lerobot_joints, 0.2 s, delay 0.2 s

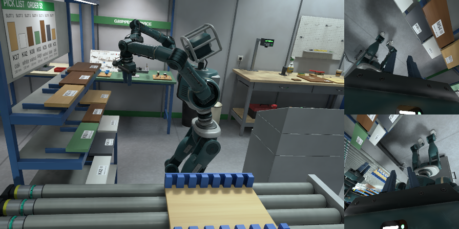R joints 148 39 -123 73 -22 100 -119, 423 -190 1334, -12 48 -87, -44 -81 -39, 30. L joints 138 27 -125 78 -38 88 -105, 481 144 1223, -4 -17 -98, 59 -80 11, 30. Torso joints 420. Base. Camera 445 1503 1580, -16 -92 -37, -99 14 8
{"right_j1.pos": 147.8, "right_j2.pos": 38.6, "right_j3.pos": -123.3, "right_j4.pos": 73.4, "right_j5.pos": -22.1, "right_j6.pos": 99.7, "right_j7.pos": -119.4, "right_grip.pos": 28, "left_j1.pos": 138.5, "left_j2.pos": 26.8, "left_j3.pos": -124.6, "left_j4.pos": 77.7, "left_j5.pos": -38.2, "left_j6.pos": 88.4, "left_j7.pos": -105.1, "left_grip.pos": 27, "t1.pos": 420.4, "forward.pos": 0.0, "left.pos": 0.0, "turn_left.pos": 0.0}

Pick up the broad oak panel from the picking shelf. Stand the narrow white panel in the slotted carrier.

{"right_j1.pos": 142.7, "right_j2.pos": 43.0, "right_j3.pos": -124.6, "right_j4.pos": 74.6, "right_j5.pos": -15.5, "right_j6.pos": 90.1, "right_j7.pos": -113.0, "right_grip.pos": 28, "left_j1.pos": 134.6, "left_j2.pos": 32.8, "left_j3.pos": -124.2, "left_j4.pos": 83.3, "left_j5.pos": -40.7, "left_j6.pos": 81.0, "left_j7.pos": -88.9, "left_grip.pos": 27, "t1.pos": 420.4, "forward.pos": -0.2, "left.pos": -0.1, "turn_left.pos": 0.0}
